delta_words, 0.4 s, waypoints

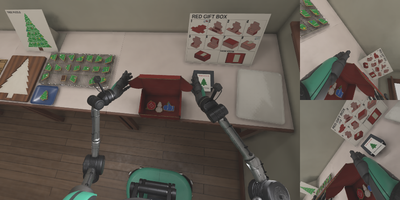R 66 713 359, -88 18 45, 47 53 70, 29, tips 55 104 74, 27 143 97, 4 153 101, -18 142 100, -40 123 85. L -155 714 387, 97 18 17, 25 -54 -81, 30, tips 56 -104 75, 27 -143 97, 4 -153 102, -18 -145 97, -40 -124 84. Base. Camera 1764, -11 92 38, 99 12 0

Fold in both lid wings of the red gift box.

R left 9 near 8 tipleft 1 open 1t500500500i500500500m500500500r499499501l501499501 L right 7 near 11 tipright 1 open 1t500500500i500501501m500500500r500502503l500501502 B500500500
